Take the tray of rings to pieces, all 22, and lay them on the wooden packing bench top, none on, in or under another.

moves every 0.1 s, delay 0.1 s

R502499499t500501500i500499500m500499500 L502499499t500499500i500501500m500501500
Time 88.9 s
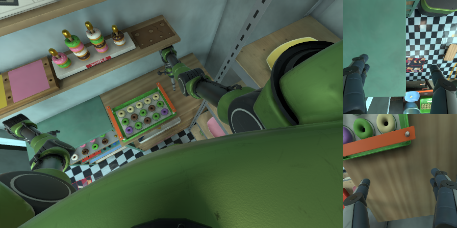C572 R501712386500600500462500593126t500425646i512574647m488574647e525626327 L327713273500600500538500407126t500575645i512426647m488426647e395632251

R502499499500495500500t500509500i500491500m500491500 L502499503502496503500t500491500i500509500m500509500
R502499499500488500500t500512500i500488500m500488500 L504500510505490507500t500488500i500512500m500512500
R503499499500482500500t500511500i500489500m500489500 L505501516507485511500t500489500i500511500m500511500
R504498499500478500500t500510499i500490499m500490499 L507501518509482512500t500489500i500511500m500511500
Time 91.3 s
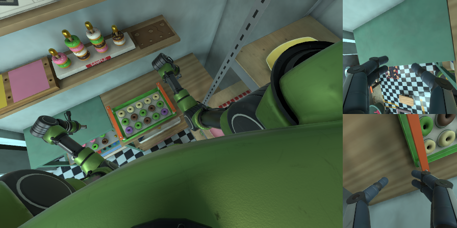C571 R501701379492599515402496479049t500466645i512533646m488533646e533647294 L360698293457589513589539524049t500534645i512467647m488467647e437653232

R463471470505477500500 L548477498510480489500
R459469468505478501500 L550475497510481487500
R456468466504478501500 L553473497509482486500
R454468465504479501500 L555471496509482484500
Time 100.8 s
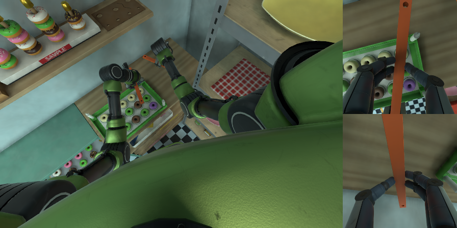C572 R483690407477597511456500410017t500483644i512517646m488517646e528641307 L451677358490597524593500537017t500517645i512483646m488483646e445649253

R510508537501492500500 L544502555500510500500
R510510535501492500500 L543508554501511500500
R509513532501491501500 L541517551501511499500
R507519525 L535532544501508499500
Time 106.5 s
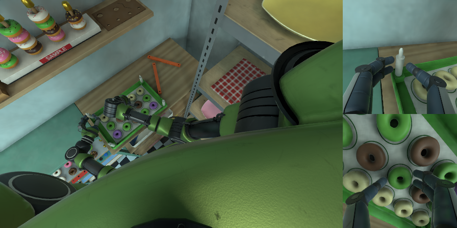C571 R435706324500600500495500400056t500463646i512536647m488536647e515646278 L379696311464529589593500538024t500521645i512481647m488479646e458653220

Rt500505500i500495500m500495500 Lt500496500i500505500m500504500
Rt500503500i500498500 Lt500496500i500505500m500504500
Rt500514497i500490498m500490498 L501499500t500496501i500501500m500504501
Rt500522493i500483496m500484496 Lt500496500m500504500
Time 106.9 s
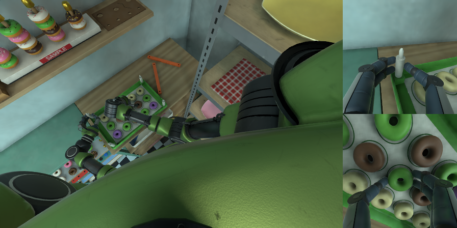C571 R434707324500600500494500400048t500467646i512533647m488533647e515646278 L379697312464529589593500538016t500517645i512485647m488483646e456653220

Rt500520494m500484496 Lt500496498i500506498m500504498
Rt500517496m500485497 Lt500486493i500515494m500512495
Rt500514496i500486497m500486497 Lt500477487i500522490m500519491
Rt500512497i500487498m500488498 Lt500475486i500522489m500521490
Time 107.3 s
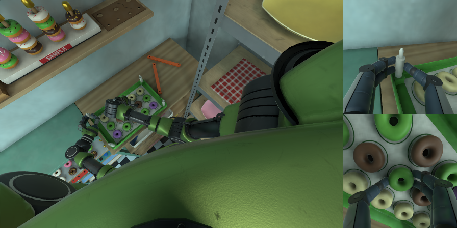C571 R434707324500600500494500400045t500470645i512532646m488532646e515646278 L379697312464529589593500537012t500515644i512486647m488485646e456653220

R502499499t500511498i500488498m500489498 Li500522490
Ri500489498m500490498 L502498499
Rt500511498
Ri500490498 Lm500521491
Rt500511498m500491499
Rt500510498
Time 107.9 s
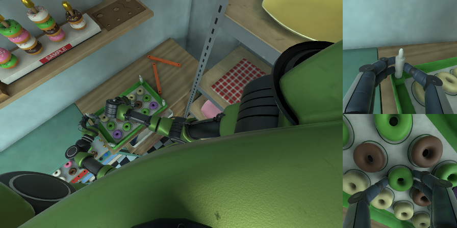C571 R435707324500600500494500400045t500469645i512532646m488532646e515646278 L379697312464529589593500538011t500514644i512486646m488485646e457653220

Ri500491498
Rm500492498
R501500499
R501503499t500509498 L502497499
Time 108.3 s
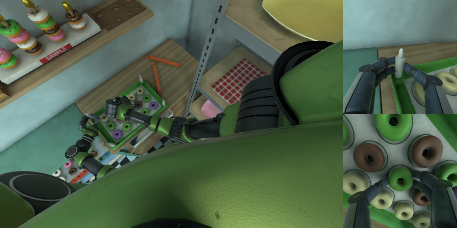C571 R435707324500600500494500400045t500469645i512532646m488531647e515646278 L379697312464529589593500538011t500514644i512486646m488485646e457653220

R501506499i500492499 L502496499
L502491499
Rt500512498i500491499m500491499 L502484499500500500500
Ri500490499 L501479499499499499500
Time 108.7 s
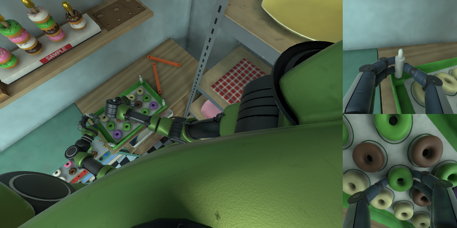C571 R434707325500600500495500400046t500469645i512532646m488531646e515646279 L379695312464529589593500537011t500513643i512486646m488485646e456653220

Rt500513497 L500476501497498497500t500478489i500523490m500522490
L498475504492496493500
L496478508487495489500
R502504500 L494485512484493487500
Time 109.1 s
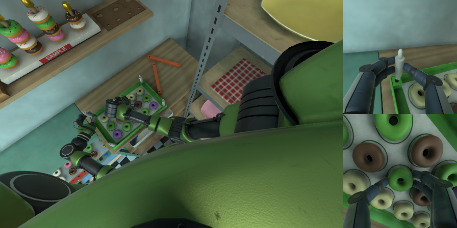C571 R434707325500600500495500400045t500469645i512532646m488531646e514646279 L378688313463536586592498540011t500513643i512486647m488485646e458653219

R502501500 L493493514483493486500
R502492499 L493499514482492485500
R503481501 L493502512482492485500
R509467510501499500500t500511498i500489498m500490498 L494503511482492485500
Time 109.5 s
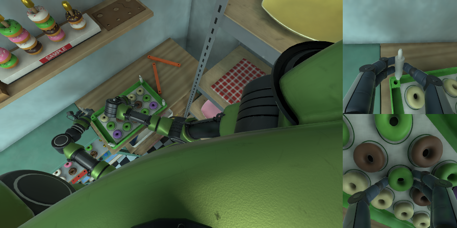C571 R435706324500600500494500400045t500469645i512532647m488532646e515646278 L376687317464558574587492548011t500513643i512486647m488485646e455653220

R517461521500498500500 L495502509482493486500
R529468536500497500500t500510498i500490498m500491498 L496502509482493485500
R537480548500496500500 L496502510482493485500
R541490554500495500500i500491498 L495503510482492485500
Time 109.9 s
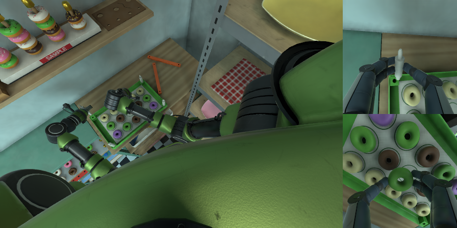C571 R440695332500600500497500400045t500469645i512532647m488531646e518647280 L374688320470577557581488558011t500513643i512486647m488485646e447653225

R541493555500495500500 L495503510482492485500
R541494554501495500500 L495503509482492485500
R539495554501495500500 L495503509481492485500
R535496555501494500500 L495503509481493485500
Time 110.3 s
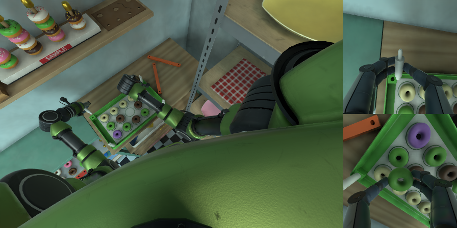C571 R453693350500600500503500400045t500469645i512532647m488531646e524648283 L372690322481591537573488567011t500513643i512486647m488485646e437652233

R530498558501493500500 L495504510482493486500
R522501561501493500500 L494505511482493486500
R515504564500492500500 L494507511482492485500
R507506565500492500500 L494509511482492485500
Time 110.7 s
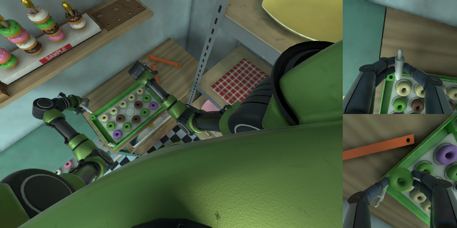C571 R462693370500600500510500401045t500469645i512532647m488531646e525647290 L371692325495599516565491575011t500513643i512486647m488485646e427649243

R502510563501491500500 L494512511482492485500
R500521551501493500500 L494520510482493485500t500479490i500523489m500523489
R499532537501495501500 L495526508483493486500
R500536520 L498530504488495490500
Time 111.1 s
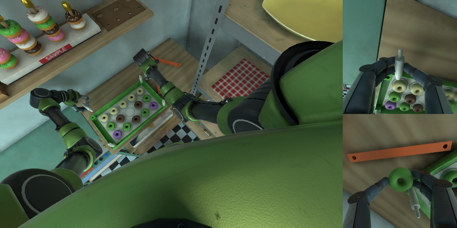C572 R463698389501600499519499402045t500469645i512532647m488531646e520640303 L369698328512599496557497582011t500513643i512486647m488485646e416642254

R500531508 L500528501
R501520500 L501519499498499499500
R501509498 L501509499
hold
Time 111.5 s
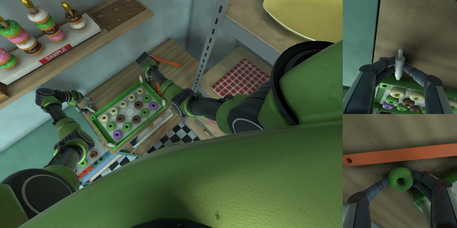C572 R463707393500600500521500402045t500469645i512532647m488531646e518637307 L368707329519597488554500584011t500513644i512486647m488485646e410637261

hold
hold
hold
hold
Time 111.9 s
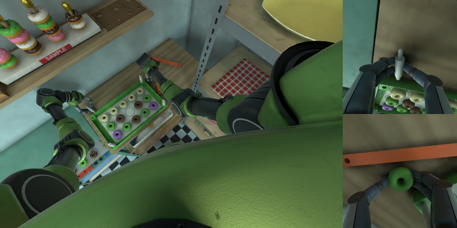C572 R463708393500600500521500402045t500469645i512532647m488531646e518637307 L368707329519597488554500584011t500513644i512486647m488485646e409637261

Rt500508499i500493499m500494499 L502498499t500484493i500518492m500517492
R501498499t500503500i500498500m500498500 L502497499t500494498i500506498m500506498
R501497500t500499500i500501500m500501500 L501496499t500501500i500499500m500499500
R501493500t500498500i500502500m500502500 L501495499t500502500i500498500m500498500
R502480499t500497500i500503500m500503500 L501491499t500503500i500497500m500497500
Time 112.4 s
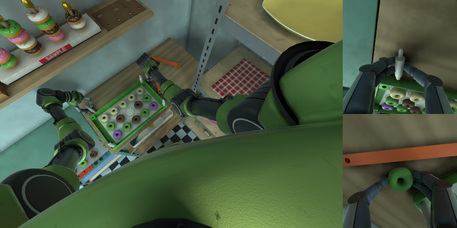C572 R463708393500600500521500402047t500468645i512533647m488532647e518637307 L368707329519598488554500584013t500515644i512485647m488484646e410637261

R503464496t500496500i500504500m500504500 L501486499t500503500i500496500m500496500
R505451487t500493500i500506500m500506500 L502480499t500513501i500487500m500488500
R507447478501500499500 L504477499t500521501i500480500m500481500
R508458474503498493500i500503500 L509476497500499500500t500527501i500474500m500475500
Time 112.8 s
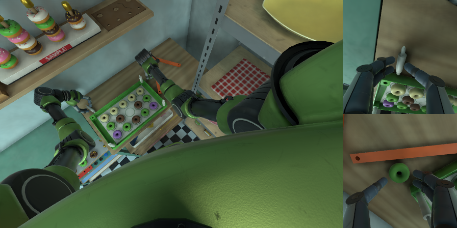C572 R463698392500600500521500402056t500463645i512537647m488536647e520639305 L368703329519598488554500584024t500520644i512480647m488479646e410637260

R507472475506495487500 L514479495500498501500t500524500i500476499m500476500
R506485476508494482500 L519485493500495502500t500516500m500484500
R506492476509493480500 L522492492500493503500
R507495473510493479500 L525496491501492503500
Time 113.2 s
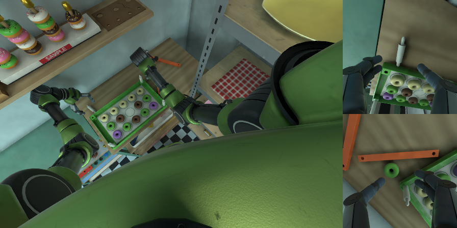C572 R465687384511599506525504403062t500460645i512539647m488539647e521642299 L372696328518598489552500585080t500549645i512453647m488452647e414640258

R508496470510493479500 L528498490501492503500
R509498466511493479500 L530499490501492503500
R510498464511493479500 L531499489501491503500
R511499462510493479500 L531500490501491503500
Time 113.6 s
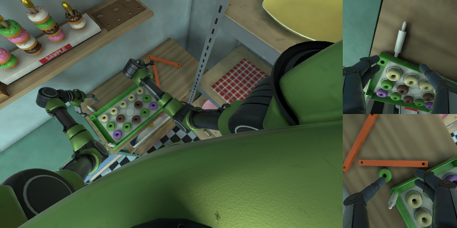C572 R468686375532593519534508406062t500460645i512539647m488539647e521645291 L380696325515598491544501590085t500552646i512450646m488450647e423646251

R511499462510493479500 L531500490501492504500
R511500462510494480500 L531500490501492504500
R511500462511493480500 L531499489501492504500
R511500462511493479500 L531499489501492503500
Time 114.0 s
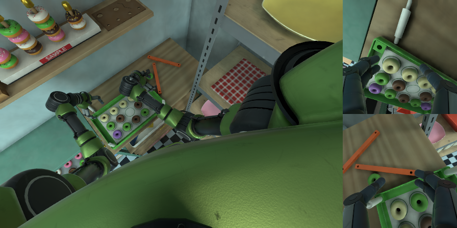C571 R472685363551579533544510411062t500460645i512539647m488539647e524648282 L390696322512599493535502593085t500552646i512450646m488450647e432650243

R512500462510493479500 L531499489502492503500
R512500462510494479500 L531500490502492503500
R512500462510494480500 L530500490501491503500
R512500462510493479500 L530500490501491503500
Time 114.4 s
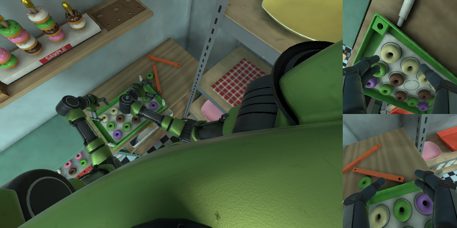C571 R475685351564561547553509416062t500460645i512539647m488539647e528650275 L400696319509600496526502596085t500552646i512450646m488450647e440653235

R511501463510493479500 L530500490501491504500
R511501466511493479500 L531500489501492504500
R510502470511494480500 L531500489501492504500
R509505473510494481500 L529500490501493503500
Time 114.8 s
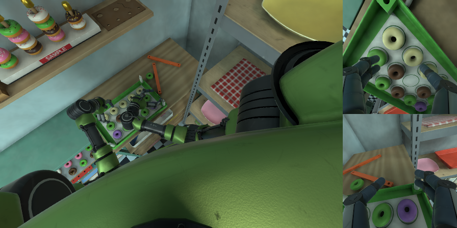C571 R479685340572538558561505421062t500460645i512539647m488539647e532652271 L409696316505600498516501599085t500552646i512450646m488450647e447653226

R508510475508495483500 L527500491501493503500
R507522478505496489500 L523500492501494502500
R507531482503498494500 L520499493501495502500
R505527488 L513499495501496501500
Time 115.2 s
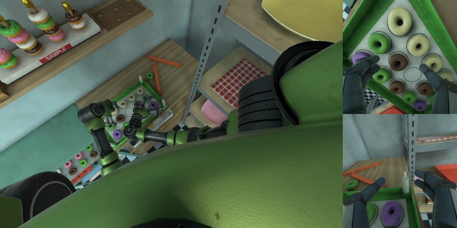C571 R482687332573517566567500426062t500460645i512539647m488539647e534652269 L418696313501600499508501600085t500552646i512450646m488450647e450653218

hold
R501505497
hold
hold
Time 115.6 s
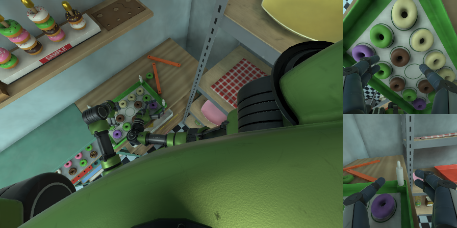C571 R483694329573515567567500426062t500460645i512539647m488539647e532652268 L421696312500600500505500600085t500552646i512450646m488450647e451653215

hold
R509503506t500505500i500495500m500495500 L501511499t500492500i500509500m500508500
R516506513 L501523499500501501500t500488500i500513500m500512500
R520507517500501501500t500505500i500495500m500495500 L501529499t500488500i500513500m500512500
R518506516t500505500i500495500m500495500 L501526500t500488500i500512500m500512500
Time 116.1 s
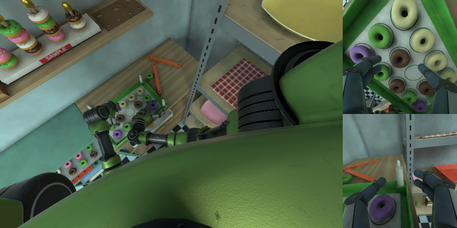C571 R485695330573515566567500426056t500463645i512536647m488536647e534652268 L421699312500600500505500600073t500546646i512456646m488455647e451653215

R513504510t500505500i500495500m500495500 L501517500t500499500i500501500m500501500
R508502505t500505500i500495500m500495500 L501510499t500492499i500506500m500506499
R504501502t500505500i500495500m500495500 Lt500496500i500503500m500504500
Rt500505500i500495500m500495500 Lt500495500i500505500m500505500
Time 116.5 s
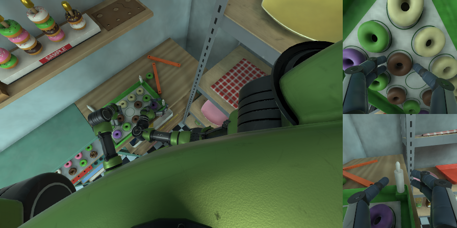C571 R489697334574516566567501425046t500468645i512531647m488531647e537653269 L421706312500600500506500600056t500537646i512464646m488463647e451653214

Rt500505500i500494500m500495500 Li500501500m500501500
Rt500505500i500494500m500495500 Lt500488498i500509499m500508499
Rt500505500i500494500m500495500 Lt500479494i500515497m500515497
Rt500505500i500494500m500495500 Lt500478493i500518496m500517496
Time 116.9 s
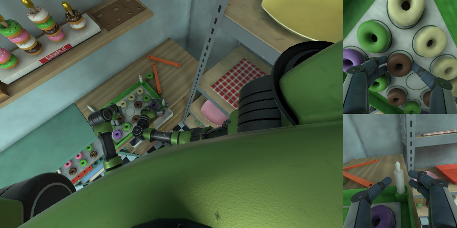C571 R490697335573516566567501425034t500474645i512525647m488525647e537653269 L421707312500600500506500600048t500532645i512468646m488468646e451653214

Rt500505500i500494500m500495500 Lt500480494
Rt500505500i500494500m500495500 Lt500484496i500515497m500514497
Rt500505500i500494500m500495500 Lt500487497i500513498m500512498
Rt500505500i500494500m500495500 Lt500488497i500512498m500511498
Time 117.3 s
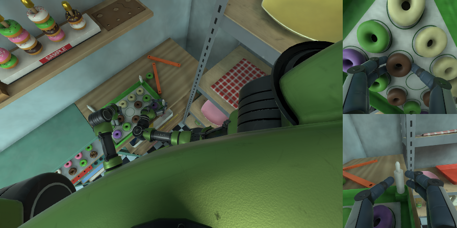C571 R490697335573516566567500425022t500480645i512518647m488520647e537653269 L421707312500600500506500600045t500530645i512468646m488468646e451653214

Rt500505500i500494500m500495500 Lt500489498
Rt500499500i500497500m500495500 Lt500490498i500511498
Rt500501500i500498499m500499500 Lm500510498
Rt500512495i500490496m500492497 Li500510498
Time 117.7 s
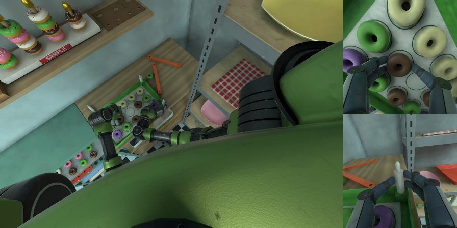C571 R490697335574516566567501425015t500482646i512514648m488515647e537653269 L421707312500600500506500600046t500531645i512468646m488468647e451653214

Rt500523489i500483492m500485493 Lt500490498m500509498
Rt500528484i500477489m500479490
Rt500527485
Rt500526486 Li500509498
L500500499
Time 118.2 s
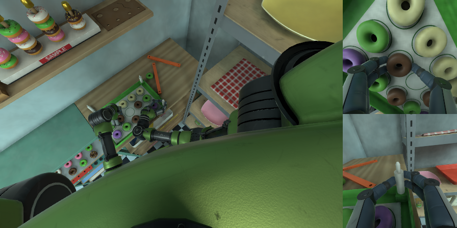C571 R490697335574516566567500425010t500486644i512512646m488514646e537653268 L421707312500600500506500600046t500531645i512468646m488468646e451653214

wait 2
L501505499
R500497498 L501509499
R500492498 L501509499
R500485499 Lt500490498i500511499m500510499
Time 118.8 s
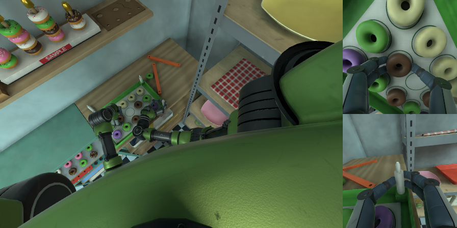C571 R489697335573516566567500425010t500486644i512512646m488514646e537653269 L421707313499600500506500600046t500531645i512468646m488468646e451653214

R499479500499500501500 Lt500487497m500511499
R500475503498501503500 Li500513498m500512498
R500473514497503509500 Lt500486496
R500475528495506515500 Lt500486497
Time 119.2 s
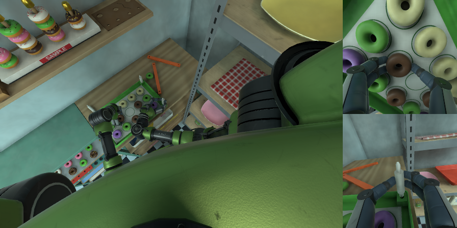C571 R489690336573519565566501425010t500486644i512512646m488514646e539653269 L421707313499600500506500600046t500530645i512468646m488468646e451653215

R500484539493508520500 L501507498
R500493545493508522500 L501503498m500513498
R501500544493508522500 L501493498
R501502542493508522500 L499481500500501500500
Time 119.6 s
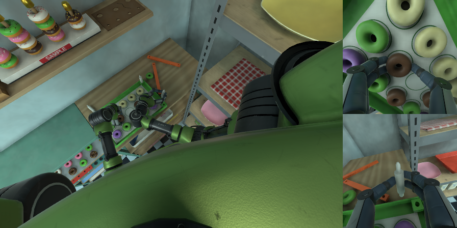C571 R489686347572539557558509419010t500486644i512512646m488514646e539653270 L421707313499600500506500600046t500531645i512468646m488468646e451653215

R502502538492508523500t500525487m500479490 L493469505500503500500m500512498
R502502535492508523500 L484463512500506500500
R502502532493508523500 L471472522500512500500t500486497i500511498m500510498
R502503531493508522500 L460483530500517500500t500487497
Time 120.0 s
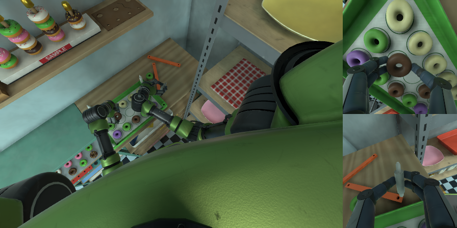C571 R490688360564562545547514413010t500486644i512512646m488514646e536652274 L418698315500600500510500600046t500531645i512468646m488468646e450653217

R502502531493508522500 L458493531500518500500
R502502531492508523500 L462497528500516500500t500488497i500510498
R503502530492508523500 L468499523500514500500
R503502530493508523500 L471498521501513500500
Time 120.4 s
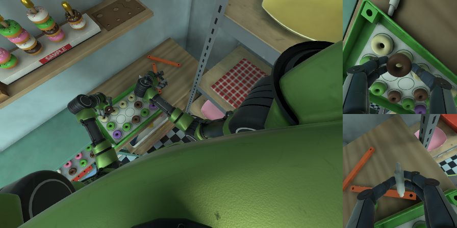C572 R490689370550580533534517408010t500486644i512512646m488514646e534651278 L405696324500600499529501596046t500531645i512468646m488468646e444653231

R504502530493508522500 L471498521501513500500
R503503531493508522500 L471499521500512500500
R503503532492508523500 L472500521500512500500
R503504534492508523500 L473501520500512500500
